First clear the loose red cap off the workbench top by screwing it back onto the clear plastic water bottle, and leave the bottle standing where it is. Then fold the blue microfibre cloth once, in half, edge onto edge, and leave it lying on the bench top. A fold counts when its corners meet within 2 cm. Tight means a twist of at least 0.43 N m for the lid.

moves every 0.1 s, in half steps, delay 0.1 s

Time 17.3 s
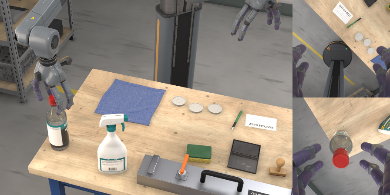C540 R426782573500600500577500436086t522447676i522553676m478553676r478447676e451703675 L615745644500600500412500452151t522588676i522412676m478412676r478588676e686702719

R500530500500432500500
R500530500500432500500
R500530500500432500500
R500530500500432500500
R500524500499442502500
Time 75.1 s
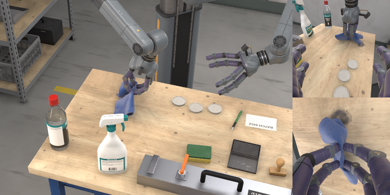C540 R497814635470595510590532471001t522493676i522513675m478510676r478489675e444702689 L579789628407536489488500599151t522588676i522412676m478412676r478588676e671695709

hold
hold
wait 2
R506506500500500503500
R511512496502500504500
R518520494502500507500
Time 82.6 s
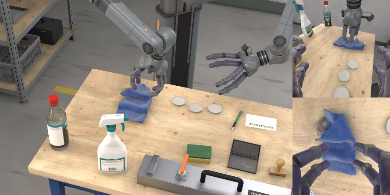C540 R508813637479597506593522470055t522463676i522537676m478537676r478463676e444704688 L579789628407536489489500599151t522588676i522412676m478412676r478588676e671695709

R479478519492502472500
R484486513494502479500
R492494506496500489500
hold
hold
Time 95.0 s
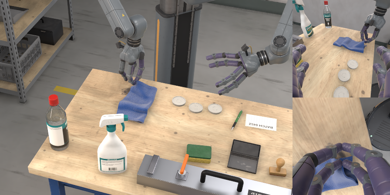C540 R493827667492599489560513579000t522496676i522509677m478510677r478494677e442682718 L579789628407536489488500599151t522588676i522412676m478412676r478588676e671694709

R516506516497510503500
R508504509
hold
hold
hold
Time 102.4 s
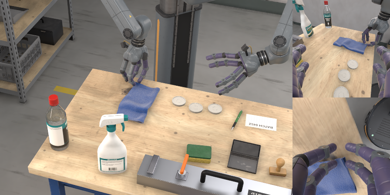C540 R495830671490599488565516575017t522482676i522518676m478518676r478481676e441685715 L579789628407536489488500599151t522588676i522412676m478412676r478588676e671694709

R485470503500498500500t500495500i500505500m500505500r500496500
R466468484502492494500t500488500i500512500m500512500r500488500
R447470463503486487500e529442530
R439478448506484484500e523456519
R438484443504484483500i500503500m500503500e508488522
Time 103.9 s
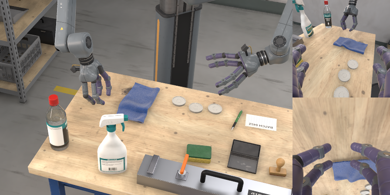C540 R462822629526596492533499594041t522470676i522530676m478530676r478470676e437697719 L579789628407536489488500599151t522588676i522412676m478412676r478588676e671694709

hold
hold
hold
R497502500497500495500
R494504500494500485500
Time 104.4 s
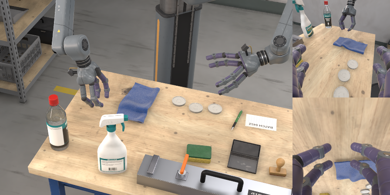C540 R460823626528595491531500595041t522470676i522530676m478530676r478470676e436699719 L579789628407536489488500599151t522588676i522412676m478412676r478588676e671695709

R493506502491500477500
R492506504490500471500
R490508502490500468500
R490508502489500467500
R492510501489500467500
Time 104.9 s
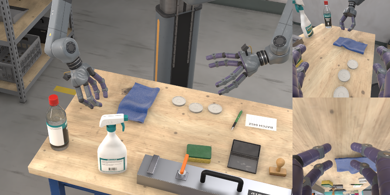C540 R459824626548586485530500595041t522470676i522530676m478530676r478470676e435708724 L579789628407536489488500599151t522588676i522412676m478412676r478588676e671695709

R490510502489502467500
R492510504489502467500
R492508504490500468500
R494506500492500475500e501546496
R497506500493500484500
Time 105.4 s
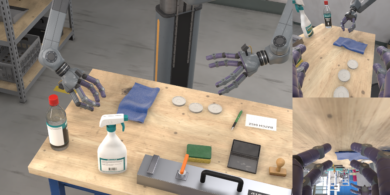C540 R457826626572565477531500595041t522470676i522530676m478530676r478470676e434721724 L579789628407536489488500599151t522588676i522412676m478412676r478588676e671694709

R499504502495500490500
hold
hold
hold
R501498496503496505500t500508500i500492500m500492500r500508500
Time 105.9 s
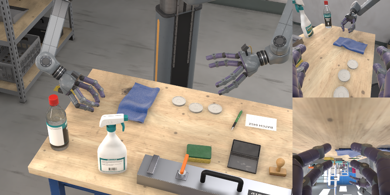C540 R457827626578558475530501595041t522470676i522530676m478530676r478470676e434726724 L579789628407536489488500599151t522588676i522412676m478412676r478588676e671695709

R503498490505490512500t500502499i500496499m500496499r500504499
R509496484506484521500t500510498i500485496m500485496r500515496
R510496479505478525500t500504500i500495500m500496500r500505500
R511494478505476528500t500502501
R511494478505478528500t500502501i500501502m500500502r500499502
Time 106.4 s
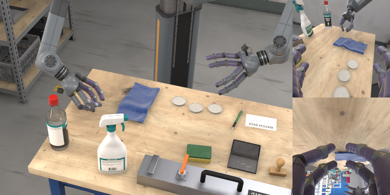C540 R458826622570571488517500599022t522479675i522520675m478520674r478480675e434721718 L579789628407536489488500599151t522588676i522412676m478412676r478588676e671695709

R511496478502476528500t500508498i500489497m500489497r500511497
R511496478501476530500t500502500i500499500m500499500r500501500
R511494478501476530500t500505498i500491497m500492497r500509497
R514494478500476528500t500497502i500505502m500505502r500495502
R515494479498478527500
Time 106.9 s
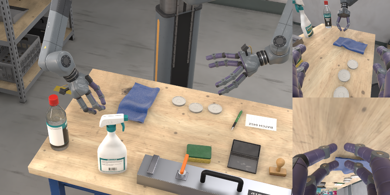C540 R460826617549587502495500600011t522484674i522514674m478515674r478486674e436716708 L579789628407536489488500599151t522588676i522412676m478412676r478588676e671695709

R517496480498478527500m500505502
R515496482497476529500
R515498482494476529500
R518502481492476528500
R523506482492478528500
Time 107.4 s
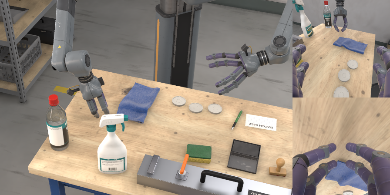C540 R463826612524597506474500596020t522481676i522519676m478519676r478481676e437714702 L579789628407536489488500599151t522588676i522412676m478412676r478588676e671695709

R527514486491478526500
R529520490491478526500
R525524495492482519500
R520524498494488513500
R510520501
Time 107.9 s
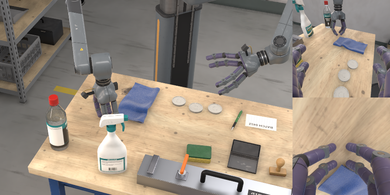C540 R469831609502600501456500590020t522480676i522519676m478519676r478480676e439713697 L579789628407536489488500599151t522588676i522412676m478412676r478588676e671695709

R506514502499498502500
R508506506
R514502509
R515498510
R515498510
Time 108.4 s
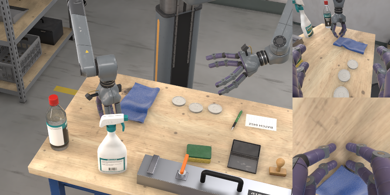C540 R472834610500600500454500589020t522480676i522519676m478519676r478480676e439714695 L579789628407536489489500599151t522588676i522412676m478412676r478588676e671695709

R514500509e496506507
R515500510e498506506
R515500510
R514500512
R515500510
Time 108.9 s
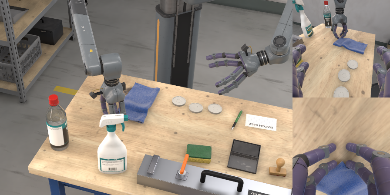C540 R476833612500600500454500589020t522480676i522519676m478519676r478480676e439714696 L579789628407536489488500599151t522588676i522412676m478412676r478588676e671694709

R514500509
R508500506
hold
hold
hold
R495498496
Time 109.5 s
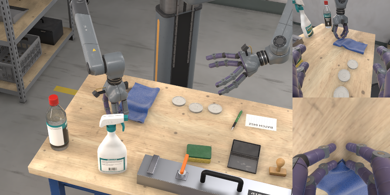C540 R478834614500600500454500589020t522480676i522519676m478519676r478480676e439714697 L579789628407536489488500599151t522588676i522412676m478412676r478588676e671694709

R490496494
R484496491
R479494490t500496500i500504500m500504500r500496500
R478484489500504500500t500488500i500512500m500512500r500488500
R477470491500508500500t500481500i500520500m500520500r500480500
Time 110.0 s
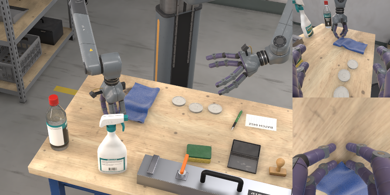C540 R475833612500600500454500589022t522479676i522520676m478520676r478480676e439714697 L579789628407536489488500599151t522588676i522412676m478412676r478588676e671694709

R479446498500516500500t500484499i500517500m500517500r500483500
R481426504500524500500
R484416507500526500500e491490539
R486418507500526500500
R489434507502520501500
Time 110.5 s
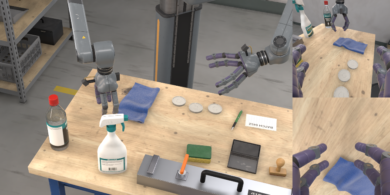C540 R470819611500600500468500595061t522460676i522540676m478540676r478460676e437711705 L579789628407536489489500599151t522588676i522412676m478412676r478588676e671695709

R492454504502514501500
R496476502
hold
R500500500501502498500
hold
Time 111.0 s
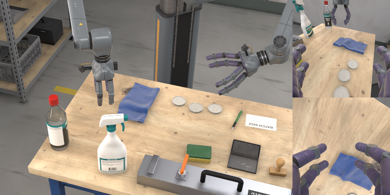C540 R467806613500600500481500598062t522460675i522541676m478540676r478459676e436709709 L579789628407536489489500599151t522588676i522412676m478412676r478588676e671695709

R500500500500500500500
hold
hold
hold
hold
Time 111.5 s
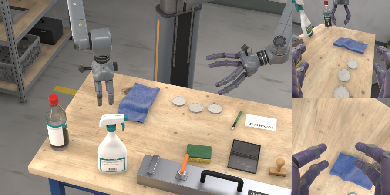C540 R467806612500600500482500598062t522460675i522541676m478540676r478459676e436709709 L579789628407536489488500599151t522588676i522412676m478412676r478588676e671694709

hold
hold
hold
hold
hold
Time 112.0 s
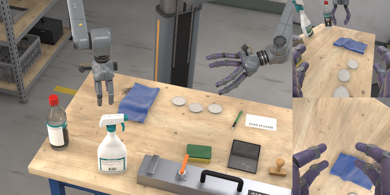C540 R467806612500600500481500598062t522460675i522541676m478540676r478459676e436709709 L579789628407536489488500599151t522588676i522412676m478412676r478588676e671694709

done
